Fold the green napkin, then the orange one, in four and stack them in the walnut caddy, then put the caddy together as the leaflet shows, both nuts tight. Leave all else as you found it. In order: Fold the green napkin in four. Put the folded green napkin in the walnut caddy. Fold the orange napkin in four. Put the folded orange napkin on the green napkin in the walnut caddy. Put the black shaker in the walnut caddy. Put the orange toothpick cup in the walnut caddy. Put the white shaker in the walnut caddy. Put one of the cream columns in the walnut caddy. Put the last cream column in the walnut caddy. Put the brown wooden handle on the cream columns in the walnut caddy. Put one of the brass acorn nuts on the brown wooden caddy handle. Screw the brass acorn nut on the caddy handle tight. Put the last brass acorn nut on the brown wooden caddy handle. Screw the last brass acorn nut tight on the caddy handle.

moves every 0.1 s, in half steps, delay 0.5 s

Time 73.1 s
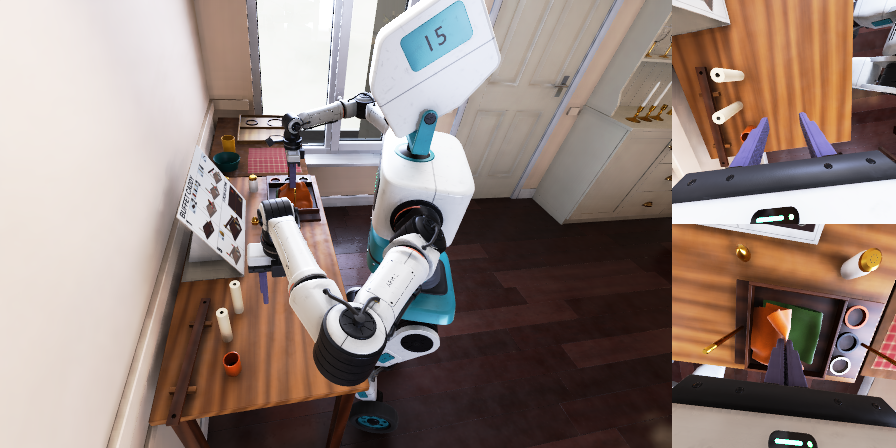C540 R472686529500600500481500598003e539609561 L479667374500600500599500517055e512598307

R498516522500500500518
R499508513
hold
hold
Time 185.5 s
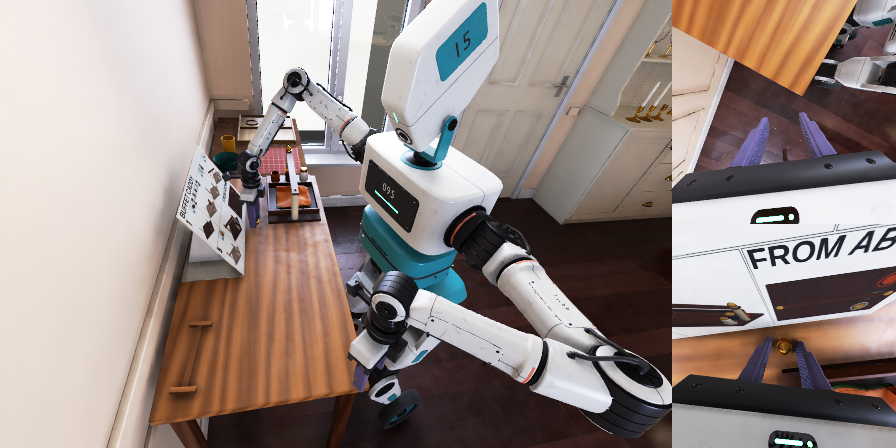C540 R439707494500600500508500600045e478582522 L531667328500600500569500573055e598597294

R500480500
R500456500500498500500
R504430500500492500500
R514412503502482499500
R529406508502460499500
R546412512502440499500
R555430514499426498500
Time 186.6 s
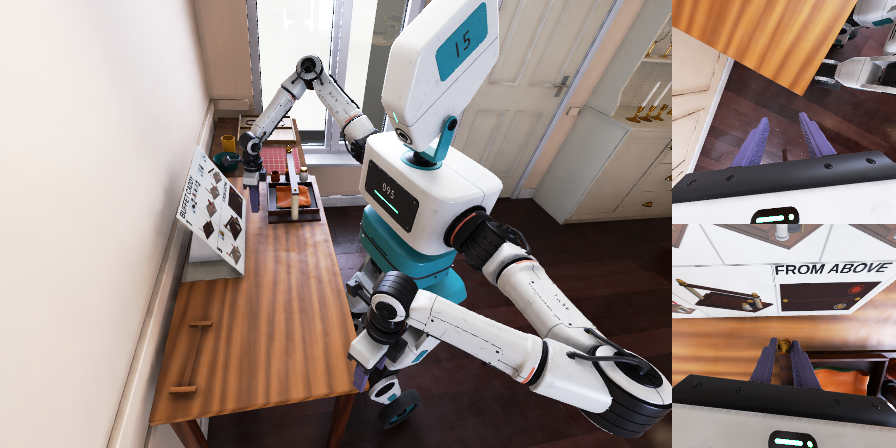C540 R442688494499600500492500600026e490572527 L531667328500600500569500573055e598597294

R560454515502418499500
R560454515501418497500
R559458513501420497500
R553478513501426497500
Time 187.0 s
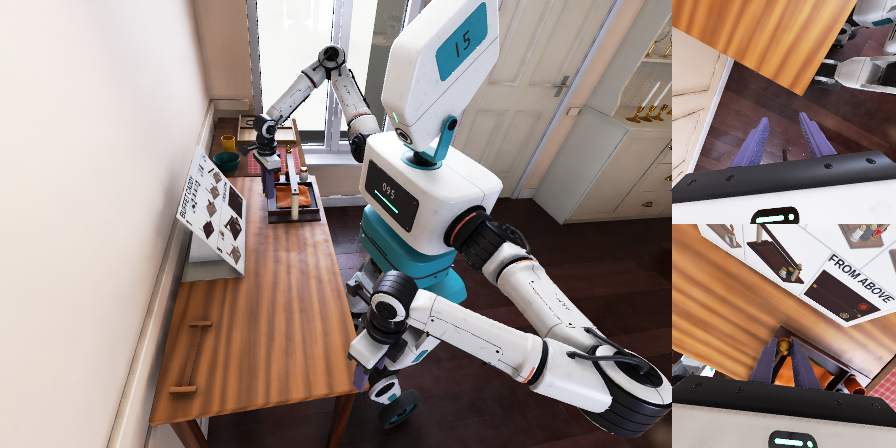C540 R454675497499600500439500579026e506565534 L531667328500600500569500573055e598597294

R546500512501438497500
R529522508501460497500
R512532504500482500500
R504524500
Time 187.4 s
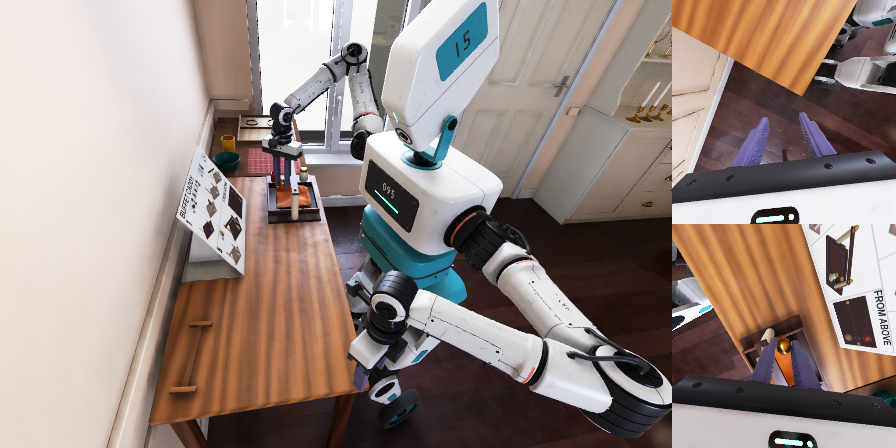C540 R467664500499600500404499529026e524563538 L531667328500600500569500573055e598597294

hold
R500500500
hold
hold
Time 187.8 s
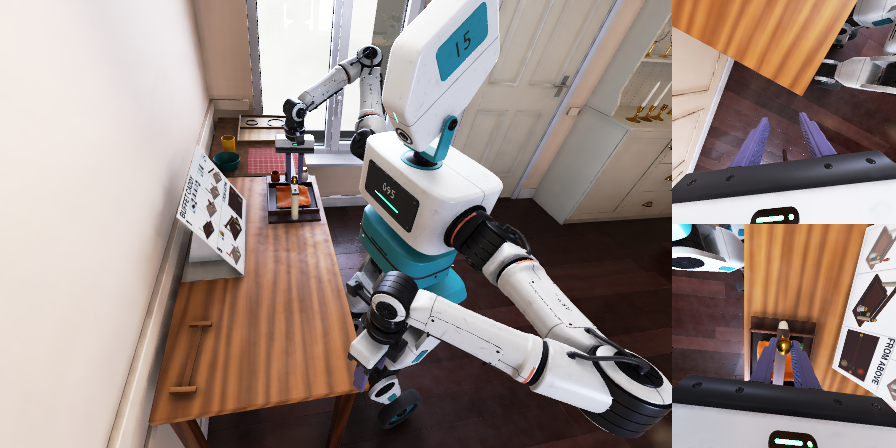C540 R477663502500600500401500484026e534566541 L531667328500600500569500573055e598597294

hold
R500502500
R498506501
R497510499
R499510498
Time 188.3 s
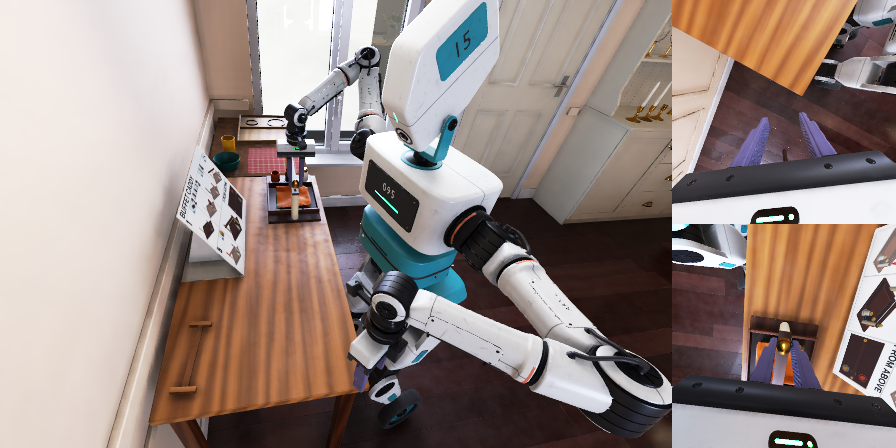C540 R477667503500600500402500482026e533566541 L531667328500600500569500573055e598597294

R500510500
R500510500
R501510502
hold
R499500503502500499500
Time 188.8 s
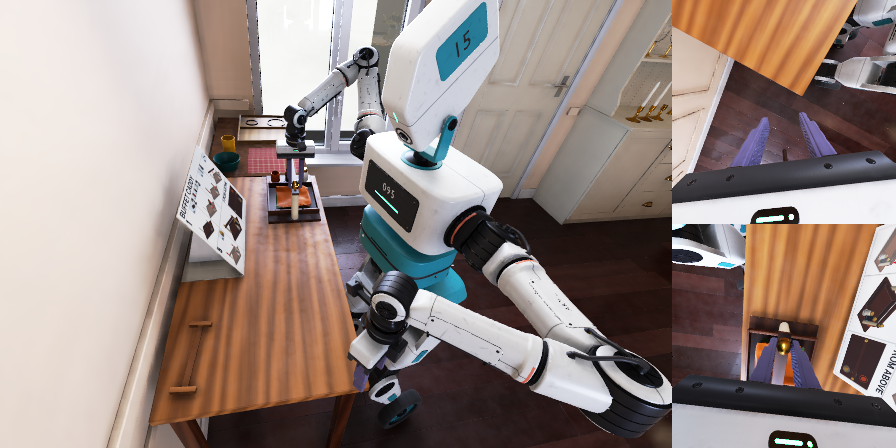C540 R477668502500600500402500482026e532566542 L531667328500600500569500573055e598597294

R501500502
R501500502500500500500
hold
hold
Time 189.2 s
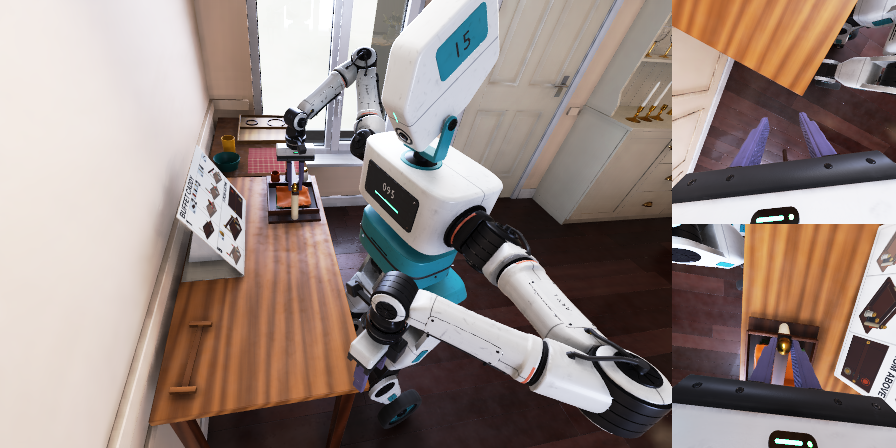C540 R477670502500600499402499482026e531567542 L531667328500600500569500573055e598597294

hold
hold
R499500503502544499500
R499500503502588499500
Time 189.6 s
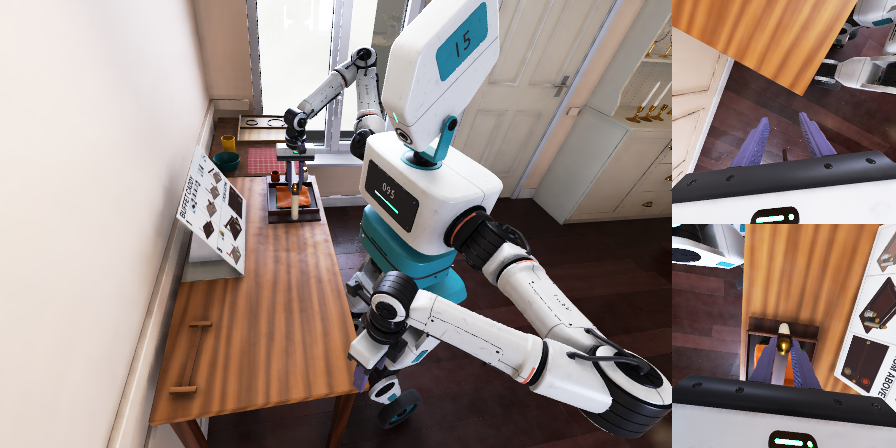C540 R477670502500600500402500482026e531567542 L531667328500600500569500573055e598597294

R499500503500604500500
R501500502500604500500e497484488
R501500502502604499500e498492494
R501500502500606500500e499500498
R499500503500606500500e499498498
R499500503502606499500e496502501
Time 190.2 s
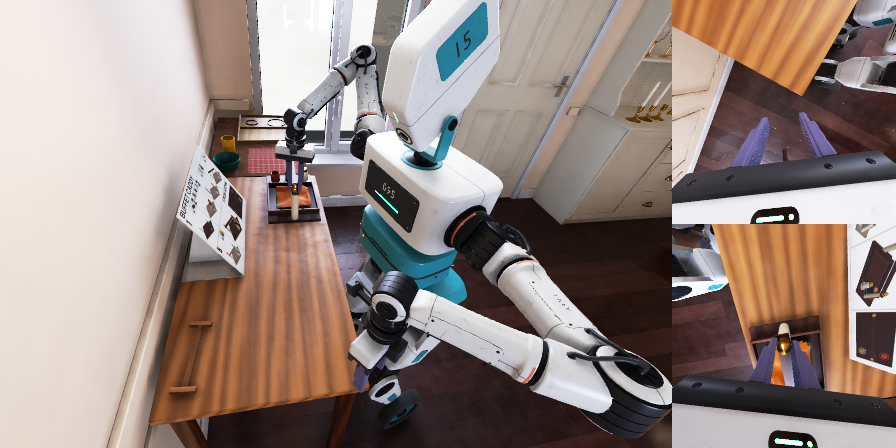C540 R477670502500600500403500523026e530565540 L531667328500600500569500573055e598597294

R499500503502606499500e500500500
R501500502500606500500e500494496
R501500502500606500500e499496498
R499500503502606499500e497496499
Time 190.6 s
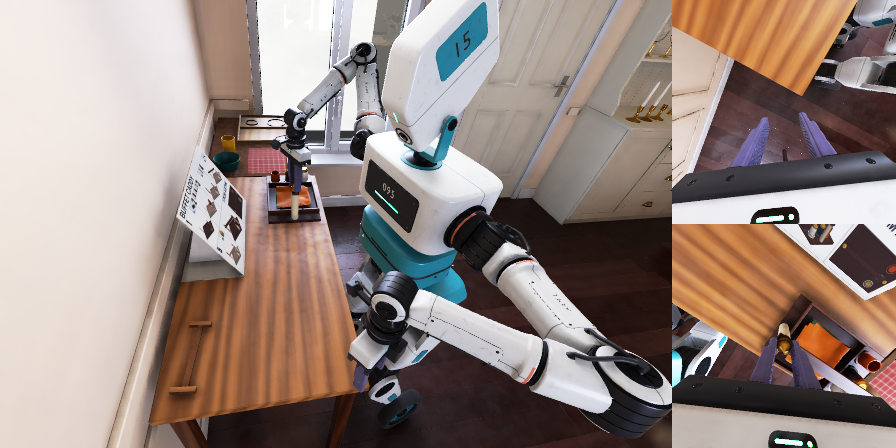C540 R477670502500600500448500585026e530562539 L531667328500600500569500573055e598597294

R499500503502604499500e501502502
R499500503500604500500e502500499
R499500503502606499500e501500502
R501500502502606499500e497498499
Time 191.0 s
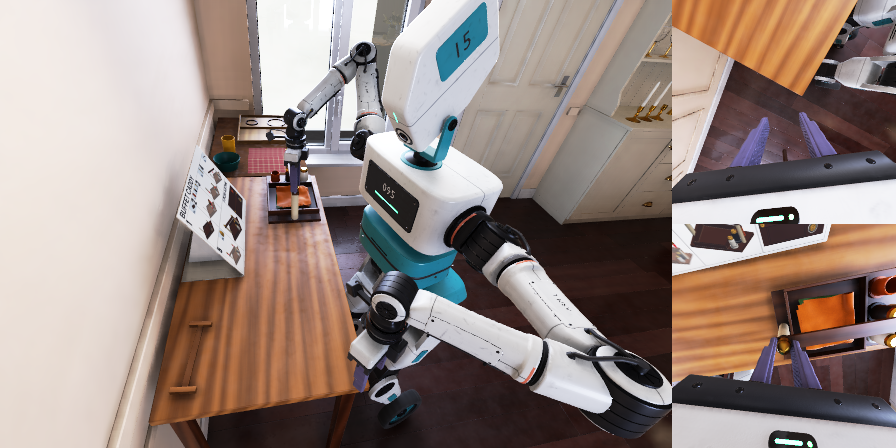C540 R477670502500600500524500597026e529562538 L531667328500600500569500573055e598597294

R499500503503604501500e501500502
R501500502502604499500
R501500502500606500500
R501500502500598500514e493472477
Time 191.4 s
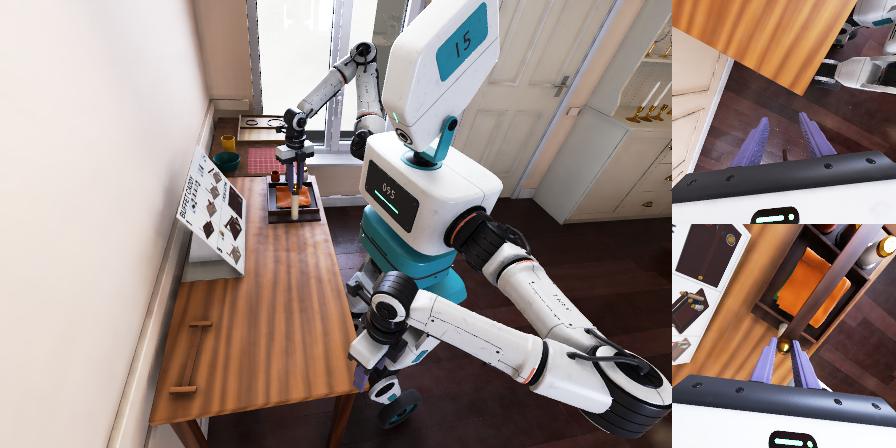C540 R477670502500600499586500552026e529562538 L531667328500600500569500573055e598597294

R499500503502560499510
R499500503502522499500
hold
hold
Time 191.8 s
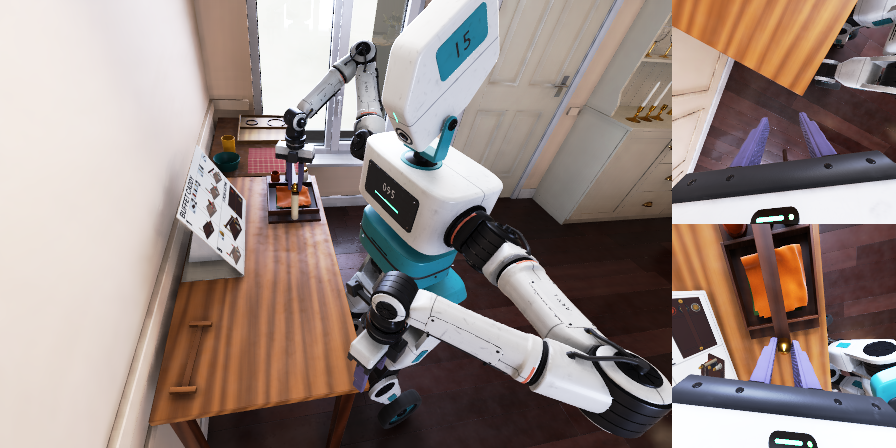C540 R477670502500600500597500475026e529561538 L531667328500600500569500573055e598597294

hold
R502500499500492500500
R502500499500456500500
R500500500500416500500
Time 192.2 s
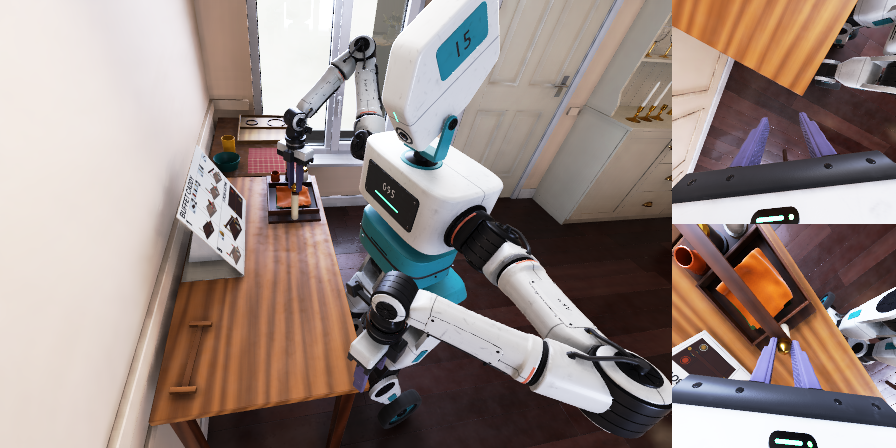C540 R477670502500600500581500441036e528557534 L531667328500600500569500573055e598597294

R500500500500400500500
R500500500500396500500
R500500500499396498500e508534525
R500500500500396500500
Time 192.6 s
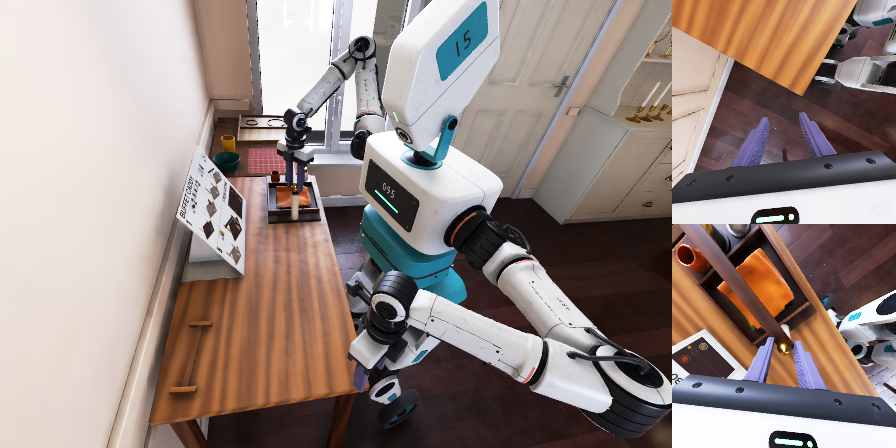C540 R477670503500600500585500447036e528557534 L531667328500600500569500573055e598597294

R500500500500396500500
R500500500500396500500
R498500501500398500500
R500500500500398500500
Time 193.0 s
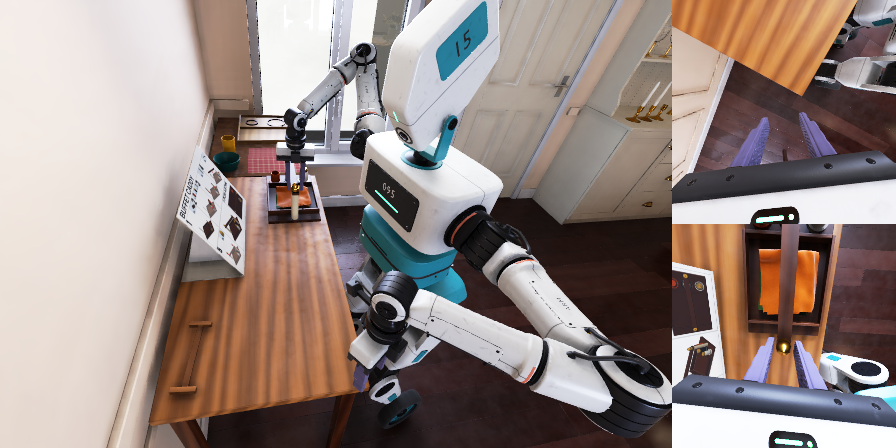C540 R477670503500600500600500509036e530563539 L531667328500600500569500573055e598597294

R500500500500396500500
R500500500500396500500
R500500500500396500500
R500500500500396500500
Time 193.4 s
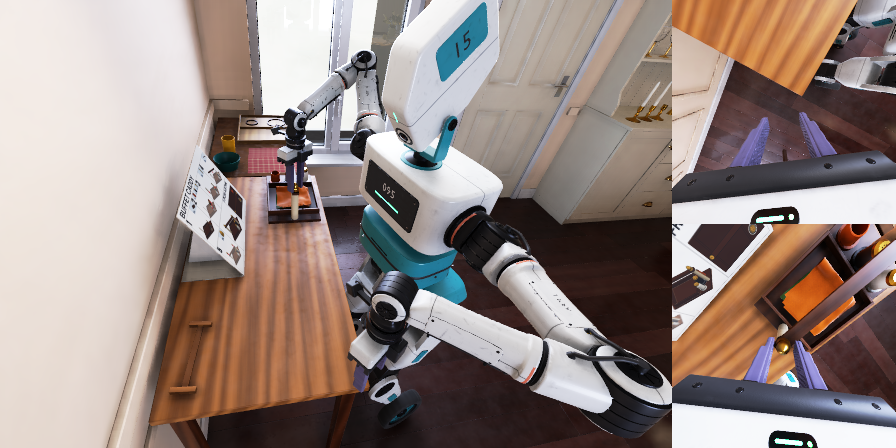C540 R477670503500600500556500583036e531569543 L531667328500600500569500573055e598597294

R500500500500396500500
R500500500500396500500e500526511
R500500500501396497500
R500500500500398500500
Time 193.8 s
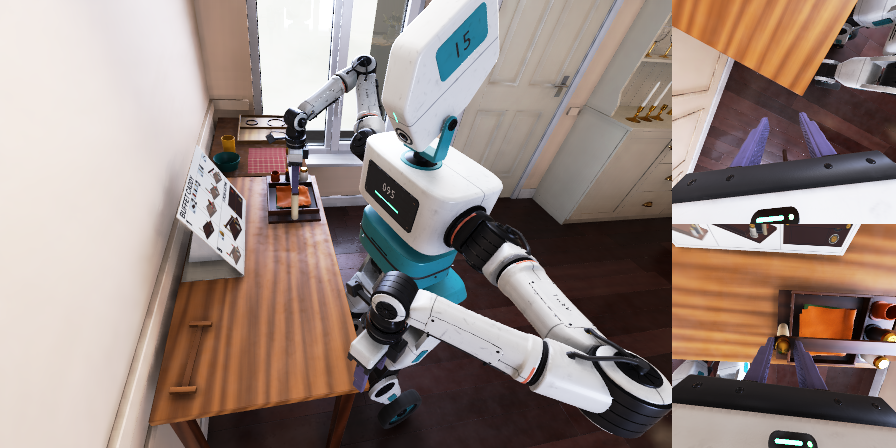C540 R477670503500600500481500598036e532573546 L531667328500600500569500573055e598597294

R500500500500398500500
R500500500500396500500
R500500500499396498500
R500500500500396500500
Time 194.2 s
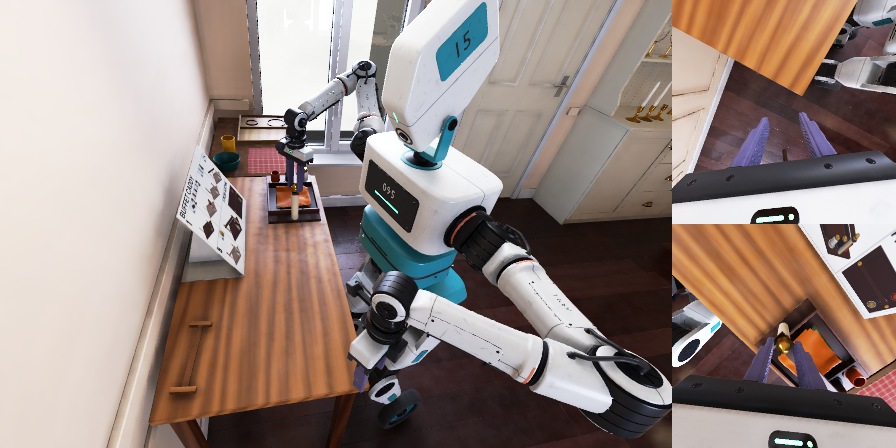C540 R477670502500600500417500556036e532578548 L531667328500600500569500573055e598597294

R500500500500396500500
R500500500500396500500
R500500500502396499500
R500500500502396499500e496518506
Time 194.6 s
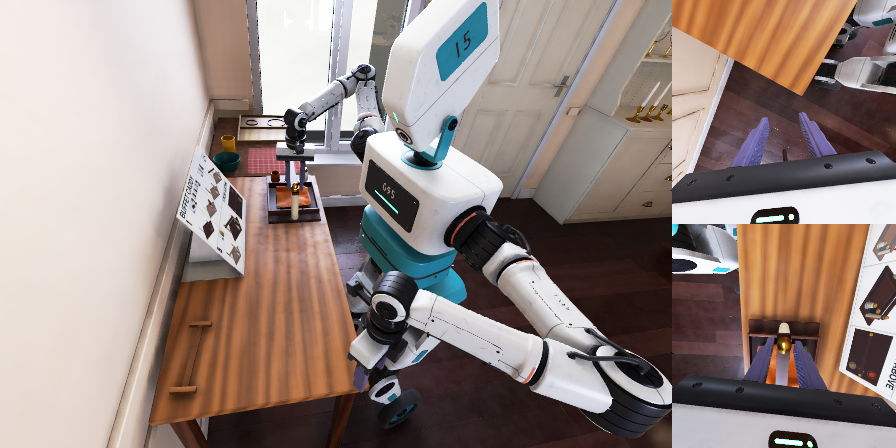C540 R477670503500600500402500481036e532581549 L531667328500600500569500573055e598597294

R500500500500396500500
R500500500500404500500
R500500500500440500500
hold
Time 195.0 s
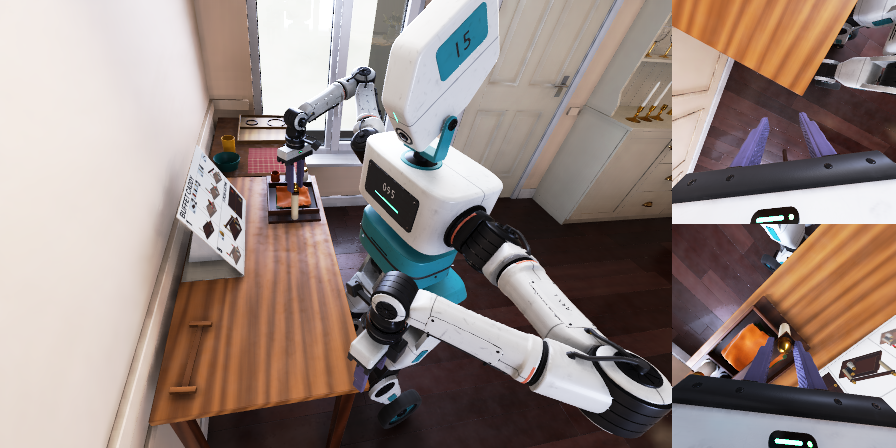C540 R477670503500600500436500423036e532583550 L531667328500600500569500573055e598597294

hold
R500500500500500500464
hold
hold
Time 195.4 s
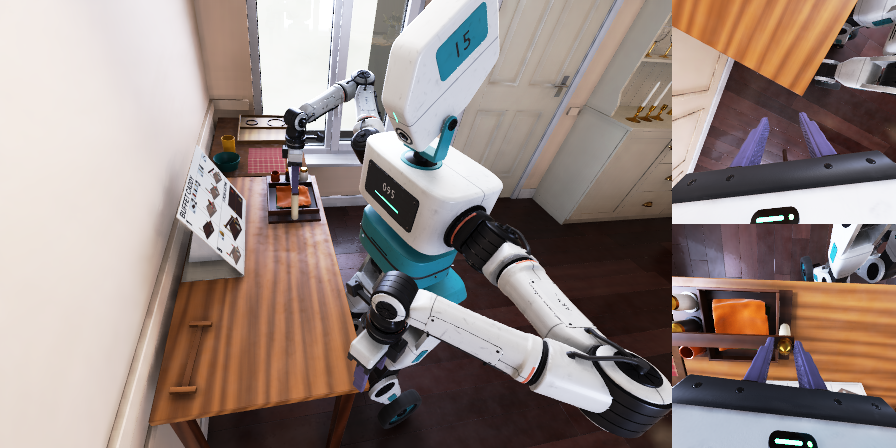C540 R477670502500600500513500401036e532586551 L531667328500600500569500573055e598597294

hold
hold
hold
hold
hold
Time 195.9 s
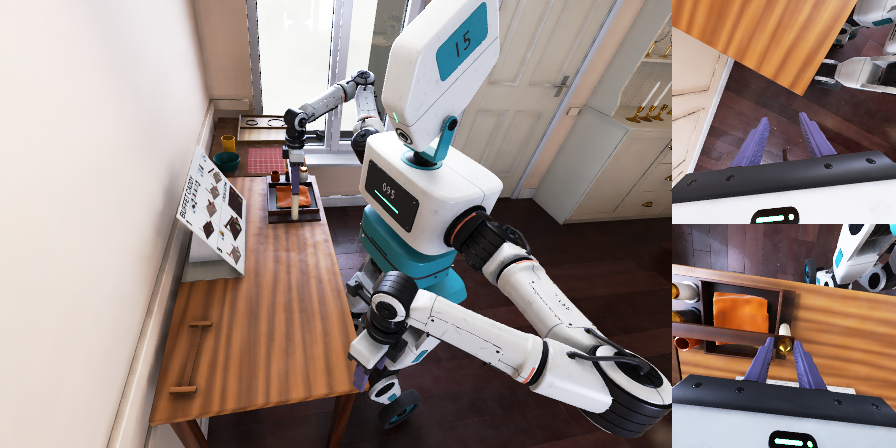C540 R477670502500600500517500401036e532586551 L531667328500600500569500573055e598597294

R499500503502544499500
R499500503502586499500
R499500503500602500500
R499500503500604500500e501494497
R499500503502604499500
R499500503502604499500
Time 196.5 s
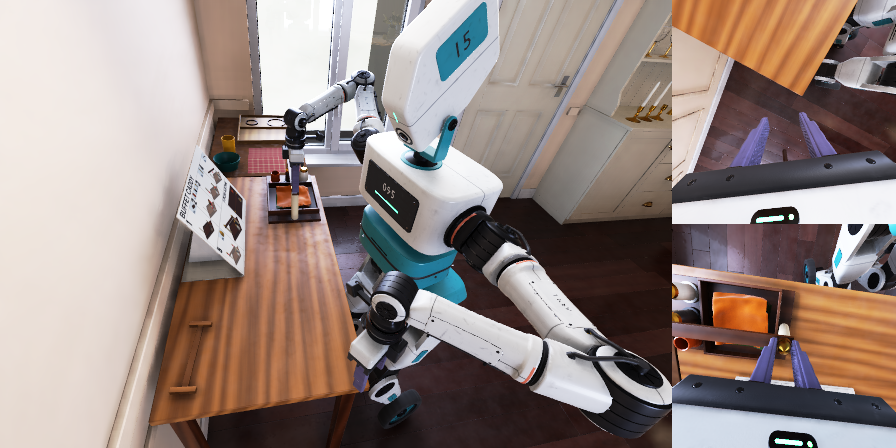C540 R477670502500600499517500401026e532586551 L531667328500600500569500573055e598597294

R499500503502604499500
R499500503502604499500
R499500503502604499500
R499500503502604499500e499490498
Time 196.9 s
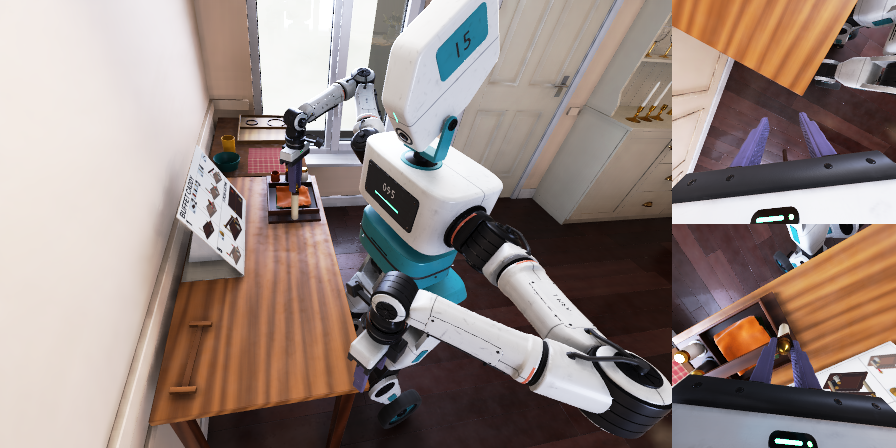C540 R477670502500600499449500414026e532584550 L531667328500600500569500573055e598597294

R499500503502604499500
R499500503502604499500
R499500503500604500500
R499500503501604502500
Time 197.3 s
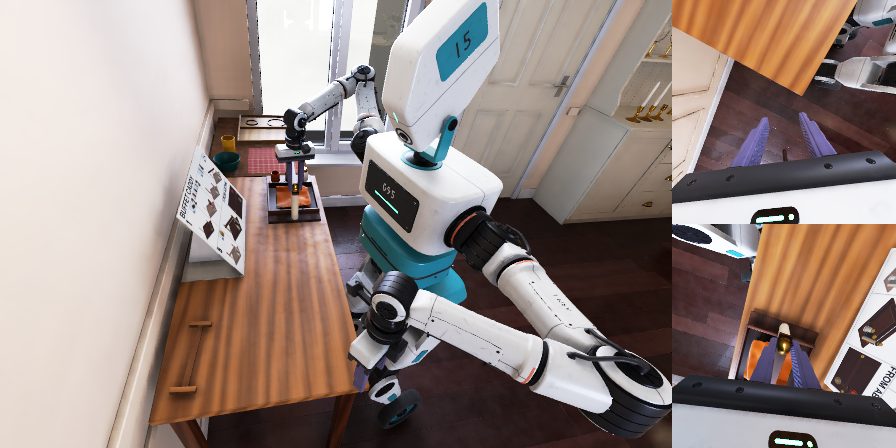C540 R477670502500600499406500465026e532581549 L531667328500600500569500573055e598597294

R499500503502604499500
R499500503502604499500e498486494
R499500503503602501500
R499500503503602501500
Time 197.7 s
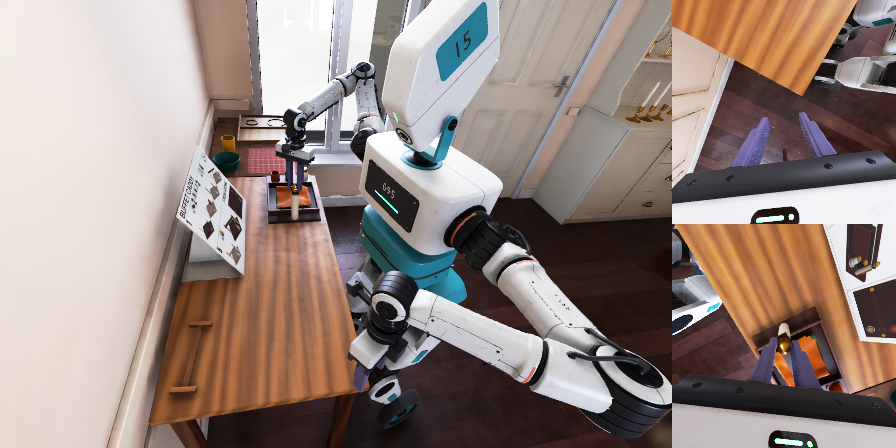C540 R477670502500600500413500549026e531579548 L531667328500600500569500573055e598597294

R499500503503604501500
R499500503503604501500
R499500503502604499500
R499500503502602499500e496480489
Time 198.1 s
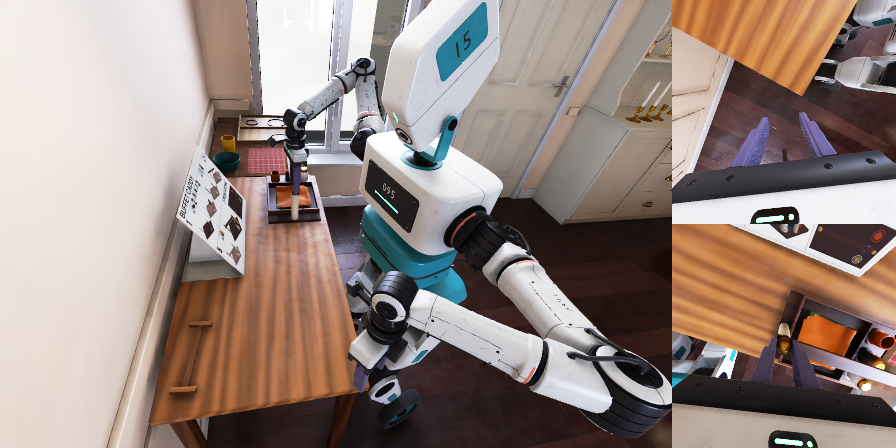C540 R477670502500600499472501596026e531575547 L531667328500600500569500573055e598597294

R499500503502602499500
R499500503502602499500
R499500503502602499500
R501500502502604499500
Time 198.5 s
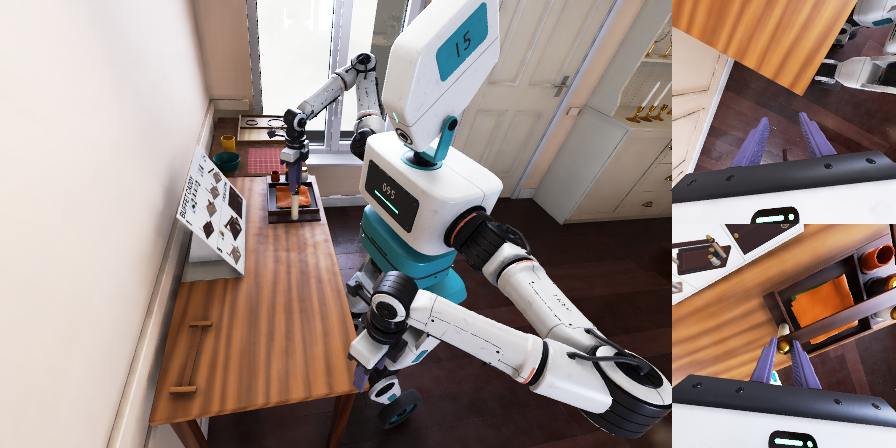C540 R477670502500600499547501588026e531571544 L531667328500600500569500573055e598597294

R501500502502604499500e492474480
R501500502502596499515
R499500503502560499510
hold
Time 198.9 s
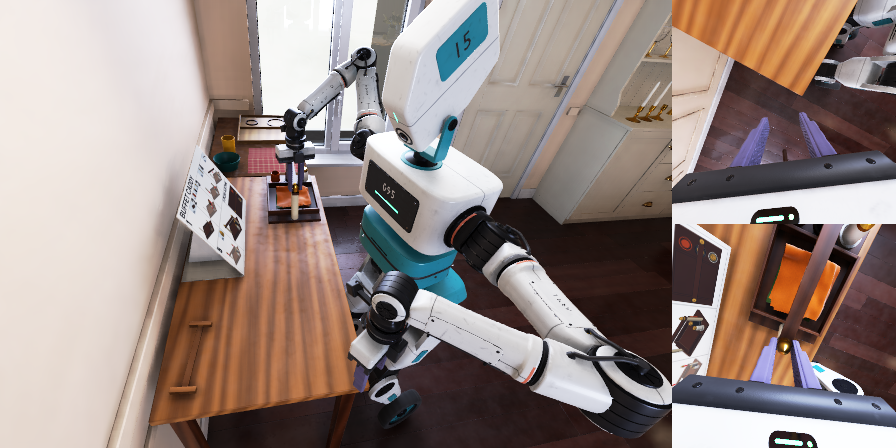C540 R477671502500600499592500539026e530566541 L531667328500600500569500573055e598597294

hold
R501500502
hold
R502500499500492500500
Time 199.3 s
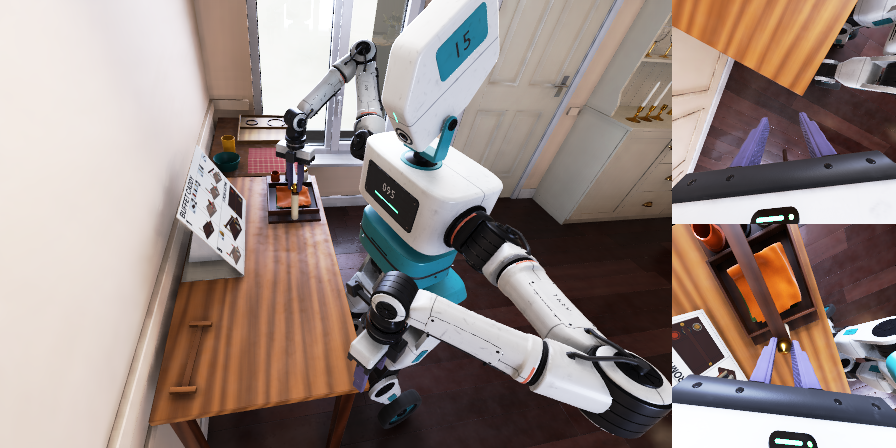C540 R477671502500600500590500456026e529560537 L531667328500600500569500573055e598597294

R500500500500456500500
R500500500500418500500
R500502500500400500500
R500500500499396498500
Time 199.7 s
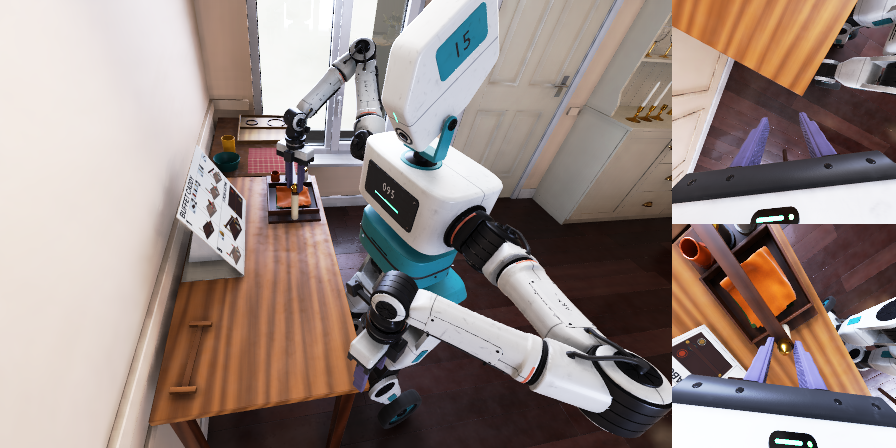C540 R477671503500600500586500448036e528559536 L531667328500600500569500573055e598597294

R500500500499396498500
R500500500500398500500
R500500500500396500500
R500500500500396500500e505528517
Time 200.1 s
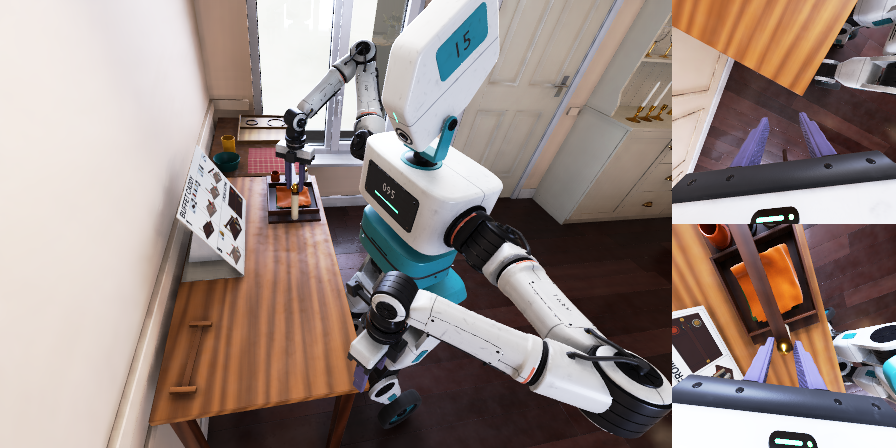C540 R477670503500600500598500478036e529562538 L531667328500600500569500573055e598597294

R500500500500396500500
R500500500500396500500
R500500500500396500500
R500500500500398500500
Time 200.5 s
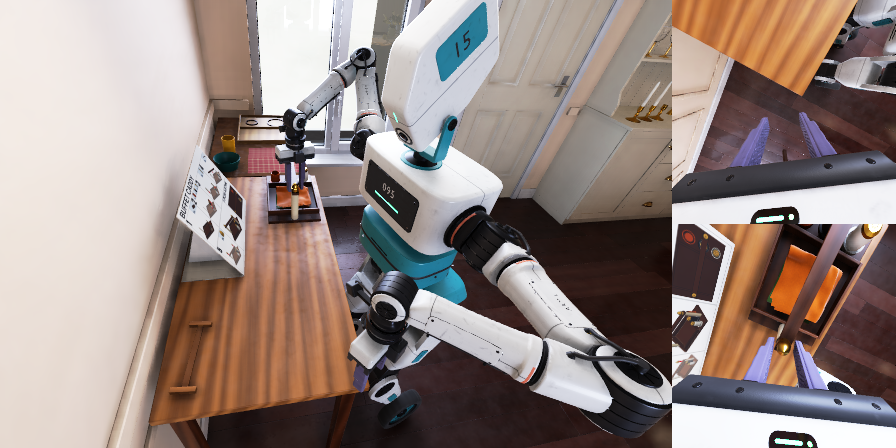C540 R477671503500600500585500553036e530567542 L531667328500600500569500573055e598597294

R500500500500398500500
R500500500500396500500
R500500500500396500500
R500500500499396498500
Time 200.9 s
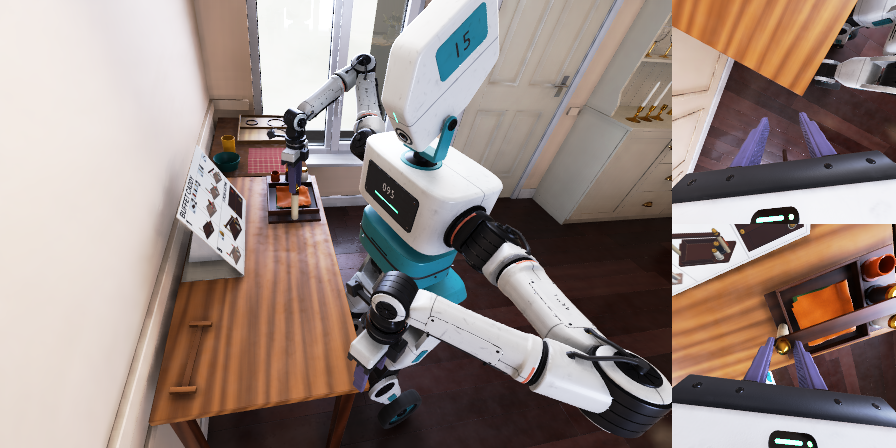C540 R477671503500600500522500598036e531573545 L531667328500600500569500573055e598597294

R500500500499396498500e500522511
R500500500500396500500
R500500500500396500500
R500500500500396500500
